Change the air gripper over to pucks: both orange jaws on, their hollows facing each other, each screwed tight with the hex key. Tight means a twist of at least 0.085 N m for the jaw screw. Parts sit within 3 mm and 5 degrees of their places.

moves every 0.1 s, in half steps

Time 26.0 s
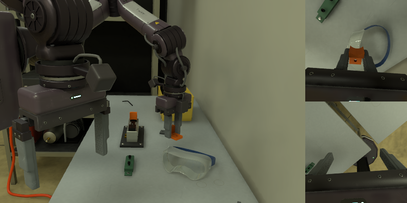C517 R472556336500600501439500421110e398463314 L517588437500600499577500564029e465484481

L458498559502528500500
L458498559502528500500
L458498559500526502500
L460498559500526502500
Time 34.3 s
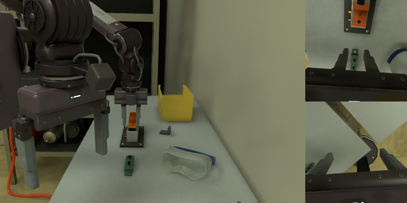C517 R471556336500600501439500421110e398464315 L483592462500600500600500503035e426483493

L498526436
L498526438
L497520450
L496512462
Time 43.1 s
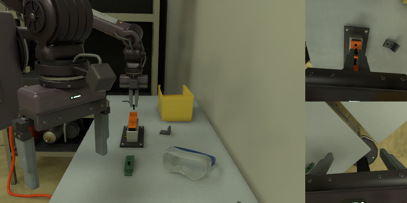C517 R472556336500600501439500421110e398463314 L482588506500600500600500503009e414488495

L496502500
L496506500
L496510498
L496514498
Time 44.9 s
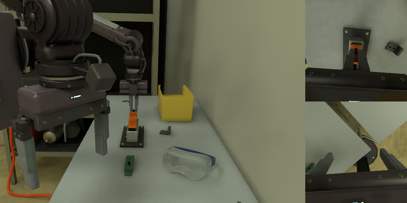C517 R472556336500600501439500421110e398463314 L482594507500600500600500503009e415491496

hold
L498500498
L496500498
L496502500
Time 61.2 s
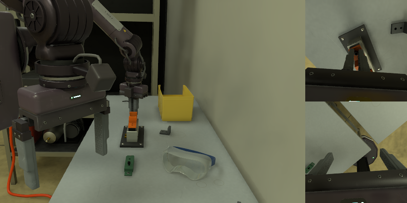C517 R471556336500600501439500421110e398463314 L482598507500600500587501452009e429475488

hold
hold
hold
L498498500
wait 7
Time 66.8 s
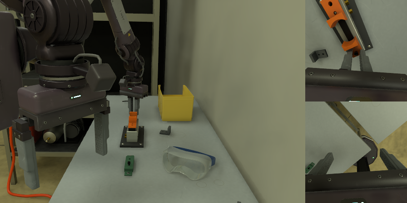C517 R472556336500600501439500421110e398463314 L482598506500600499413500549016e458465466

L496498500500486500500
L496498500500462500500
L498498500500444500500
L498498500500440500500
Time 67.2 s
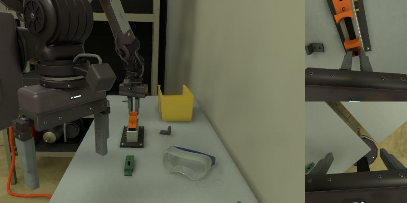C517 R472556336500600501439500421110e398463314 L482598506500600499403500525016e456465468

L496498500500440500500
L496498498500440500500
L498498498500440500500
L498498500500440500500
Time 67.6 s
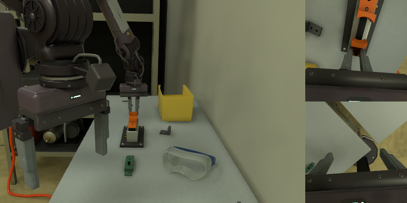C517 R471556336500600501439500421110e398463314 L482598506500600499401500484016e451465471

L498498500502440500500
L498500500502442500500
L498500498500442500500
L498498500500440500500
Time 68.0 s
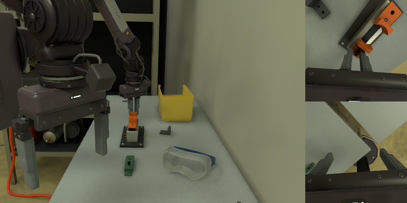C517 R472556336500600501439500421110e398463314 L482598506500600500422500437016e447465474

L498498500500440500500
L498498500500440500500
L496498498500440500500
L496498498500440500500
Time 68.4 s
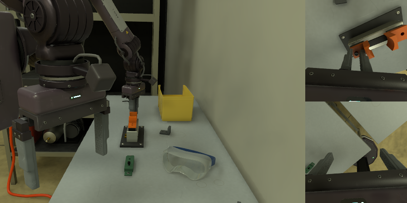C517 R472556336500600501439500421110e398463314 L483598506500600500459500409016e443466477

L498498500500440500500
L498498500500442500500
L498498500500440500500
L498498500502440500500
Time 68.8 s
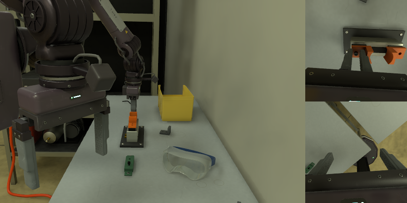C517 R472556336500600501439500421110e398463314 L483598506500600499504499400016e440468480

L498498500502440500500
L496498500500440500500
L496498500500440500500
L498498500500442500500
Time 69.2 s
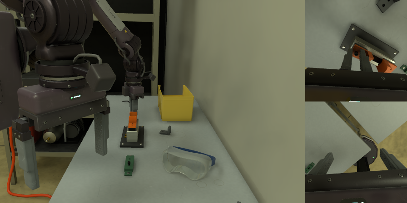C517 R472556336500600501439500421110e398463314 L482598507500600500549500413016e436470482

L498498498500442500500
L498498498500440500500
L498498498500440500500
L498498500500454500500
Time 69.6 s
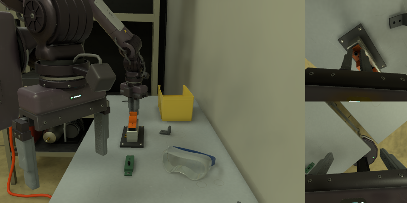C517 R472556336500600501439500421110e398463314 L483598507500600500579500439016e432472485

L498498500502478500500
hold
hold
hold
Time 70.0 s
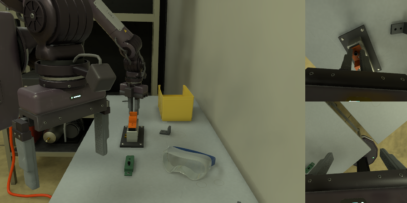C517 R472556336500600501439500421110e398463314 L483598507500600501588501452016e432473485

L496498500
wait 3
L498500500500500500497
hold
hold
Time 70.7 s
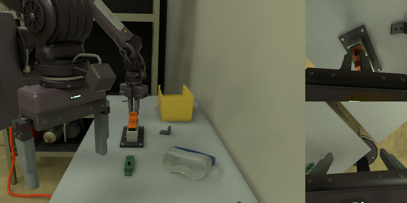C517 R472556336500600501439500421110e398463314 L482598507500600501588501452015e432473485

L498498500500500498497
L498498498500500498497
hold
L496498500500500500497
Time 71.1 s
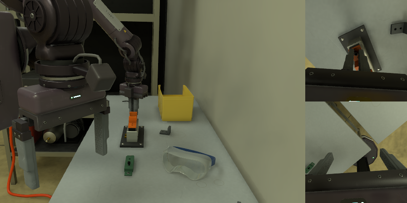C517 R471556336500600501439500421110e398463314 L483598507500600501588500452010e432473485

hold
hold
hold
hold
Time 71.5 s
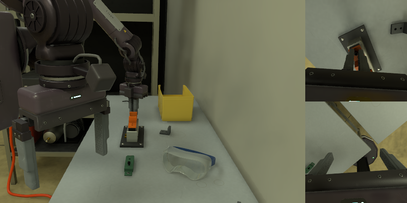C517 R472556336500600501439500421110e398463314 L482598507500600501587500452009e432473485

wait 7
L498498500
hold
hold
hold
hold
L498498500500518500500
L498498500500550500500
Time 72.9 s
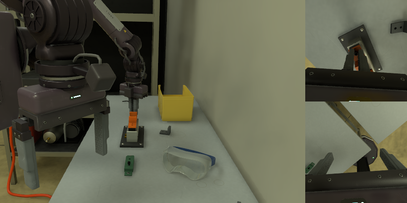C517 R471556336500600501439500421110e398463314 L482598507500600500585500447009e432473485

L498498500500572500500
L498498500500576500500
L498498500500576500500
L498498498500578500500
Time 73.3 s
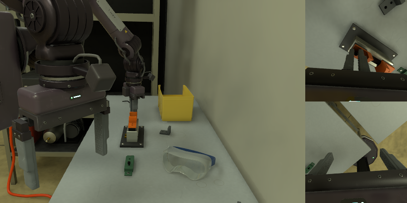C517 R472556336500600501439500421110e398463314 L483598507500600500543500410009e437469482

L498498498500578498500
L498498498500578498500
L498498498500578500500
L498498498500576500500
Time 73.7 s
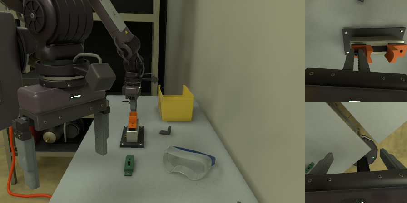C517 R471556336500600501439500421110e398463314 L483598506500600500484500401009e442467477

L498498498500576500500
L498498498500578500500
L498498498500578500500
L498498498500576500500
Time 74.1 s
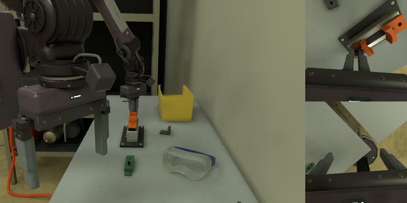C517 R472556336500600501439500421110e398463314 L482598506500600500431500428009e448465473

L498498498500576500500
L498498498498578500500
L498498498498578500500
L496498500500576498500
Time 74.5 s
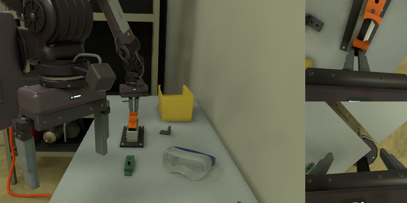C517 R472556336500600501439500421110e398463314 L482598506500600499402500479009e454465469

L496498500500576498500
L496498500500576500500
L498498498500578500500
L498498498500560500500
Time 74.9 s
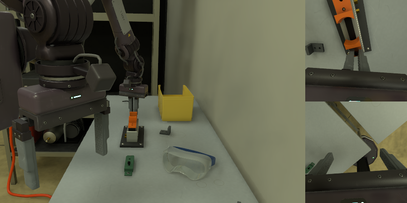C517 R472556336500600501439500421110e398463314 L482598506500600499405500531009e460465465

L498498498500528500500
hold
hold
L498498500500500500508
hold
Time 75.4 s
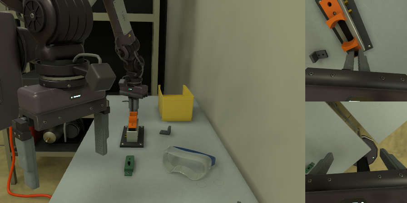C517 R471556336500600501439500421110e398463314 L482598506500600499413500550009e461466464

hold
hold
L496498500
hold
hold
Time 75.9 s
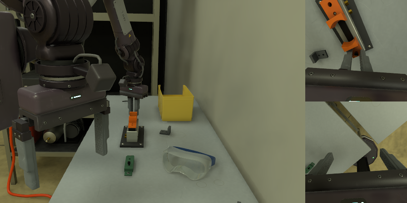C517 R471556336500600501439500421110e398463314 L482598506500600499413500549017e461466464

hold
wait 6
L498498500500486500500
L498498500500462500500
L498498498500446500500
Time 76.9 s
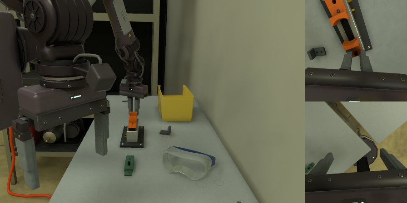C517 R472556336500600501439500421110e398463314 L482598506500600499407500537017e460465465

L496498498500440500500
L498498500500440498500
L498498500500440500500
L496498500500440500500
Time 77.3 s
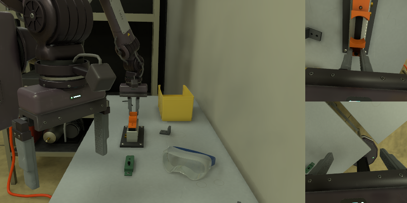C517 R471556336500600501439500421110e398463314 L482598506500600499400500491017e456465468

L498498500500440500500
L498500500500440500500
L498500500502440500500
L496498498500440500500
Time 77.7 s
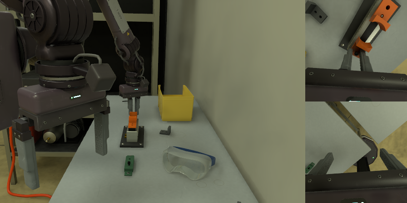C517 R472556336500600501439500421110e398463314 L482598506500600500415500447017e452465471

L496498498500440500500
L496498500500440500500
L498498500500440500500
L498498500500440500500
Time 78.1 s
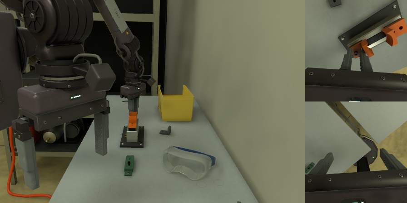C517 R471556336500600501439500421110e398463314 L482598506500600499443500418017e447465474

L500498500500442500500
L498498500500442500500
L498498498500440500500
L498498498502440500500
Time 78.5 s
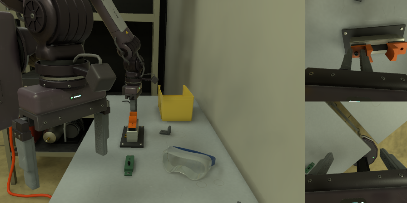C517 R472556336500600501439500421110e398463314 L483598506500600500491500400017e443467477

L496498500502440500500
L496498500500440500500
L498498500500440500500
L498500500500440500500
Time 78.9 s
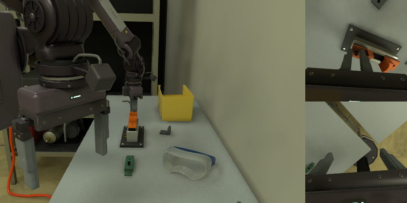C517 R471556336500600501439500421110e398463314 L483598507500600500537500407017e440468480

L498500498500442500500
L498498498500442500500
L498498500500440500500
L498498500500440500500
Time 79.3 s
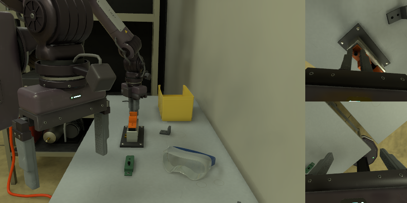C517 R472556336500600501439500421110e398463314 L483598507500600500575500434017e436470482

L496498500500454500500
L496498500500480500500
hold
L498498498500500500500
hold
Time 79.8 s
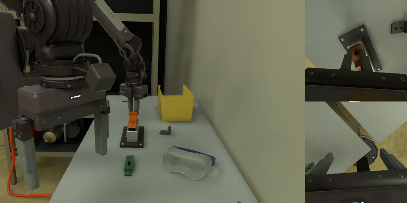C517 R472556336500600501439500421110e398463314 L482598507500600500587500451017e434471484

hold
hold
hold
L498498500500500500497
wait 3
L496498500500500500497
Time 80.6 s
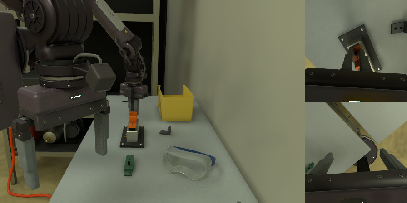C517 R472556336500600501439500421110e398463314 L483598507499600500587501451014e435471484

hold
L498498500500500498497
hold
L498498500500500500497
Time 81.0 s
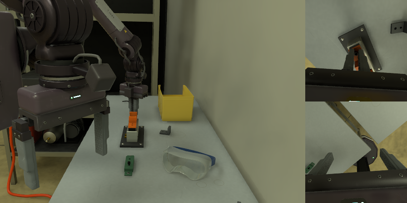C517 R471556336500600501439500421110e398463314 L482598507500600500587500451009e434471484

hold
hold
hold
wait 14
L498498500502518500500
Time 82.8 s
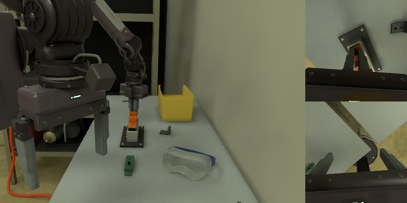C517 R471556336500600501439500421110e398463314 L482598507500600500587500451009e435471484

L498498500502548500500
L498498500500568498500
L498498500500574498500
L498498498500576500500
